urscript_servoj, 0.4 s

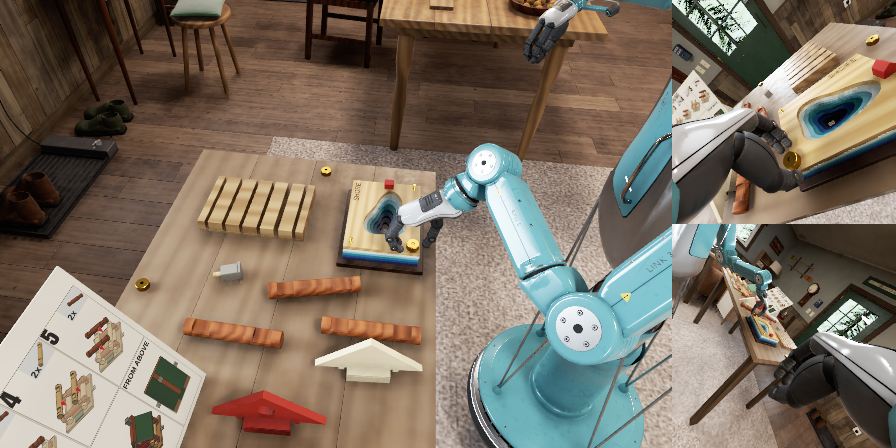R joints -34 64 39 103 123 -70 -73, 340 -414 203, 16 30 -94, 47 81 34, 12, tips 16 33 125, 21 60 126, 4 60 125. L joints 26 24 -44 112 -4 -98 72, 456 181 71, 1 0 -100, -88 -48 -1, 37, tips 15 -21 125, 24 -73 125, 7 -73 125. Torso joints 359. Base. Camera 354 795 748, 27 -64 -72, -92 -40 1
servoj([-0.5851, 1.1098, 0.6751, 1.8018, 2.1451, -1.2145, -1.2762]) # right
rq_move(224) # right
set_thumb([0.016, 0.033, 0.125]) # right
set_index([0.021, 0.060, 0.126]) # right
set_middle([0.004, 0.060, 0.125]) # right
servoj([0.4534, 0.4248, -0.7696, 1.9537, -0.0668, -1.7086, 1.2491]) # left
rq_move(156) # left
set_thumb([0.015, -0.021, 0.125]) # left
set_index([0.024, -0.073, 0.125]) # left
set_middle([0.007, -0.073, 0.125]) # left
set_torso([0.359])
set_base([0.000, 0.000, 0.0000])

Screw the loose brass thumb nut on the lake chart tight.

rq_move(225) # right
set_thumb([0.016, 0.034, 0.124]) # right
set_index([0.021, 0.061, 0.126]) # right
set_middle([0.004, 0.060, 0.126]) # right
servoj([0.4621, 0.4336, -0.7756, 1.9548, -0.0426, -1.7005, 1.2111]) # left
rq_move(201) # left
set_thumb([0.015, -0.032, 0.124]) # left
set_index([0.024, -0.063, 0.125]) # left
set_middle([0.007, -0.063, 0.125]) # left
set_base([0.000, 0.000, -0.0001])
